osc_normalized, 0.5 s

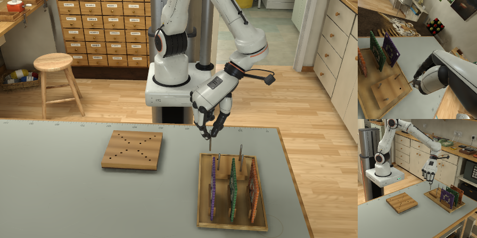R 590 134 128, 0 -1 -100, 45 -89 1, 0, tips 22 56 174, 24 78 176, 9 64 90, -14 61 80, -31 60 72. Base. Camera 1461 37 772, -83 0 -56, 0 100 1

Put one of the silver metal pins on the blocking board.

[-0.020, -0.415, 0.013, -0.023, -0.012, 0.003, 0.99, 0.006, 0.003, 0.005, 0.000, 0.000, 0.000, 0.000, 0.003, -0.007, 0.000, 0.000, 0.000, 0.000, 0.000, 0.000, 0.000, 0.000, 0.000]
